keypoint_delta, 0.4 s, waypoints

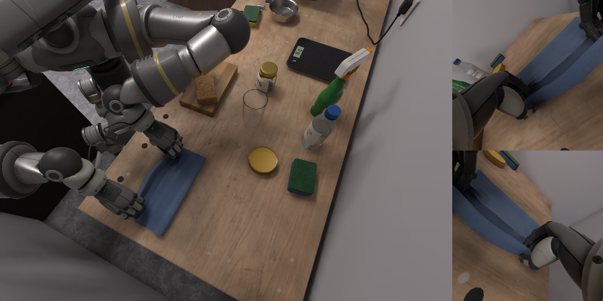R -239 620 140, 6 100 -4, 89 -7 -46, 12, tips 13 29 103, 18 53 104, 3 54 105, -10 51 102, -23 52 92. L -163 620 287, 6 100 -3, -89 6 46, 15, tips 13 -28 103, 18 -55 104, 3 -56 105, -10 -53 103, -23 -55 92. Camera 632, 1 90 43, 100 -1 0

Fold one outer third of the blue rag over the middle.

R501502499506500497497500501t500502500i500498500m500498500r500498500l500499500 L500502500507500496499500501t500497499i500501500m500501500r500501500l499502500
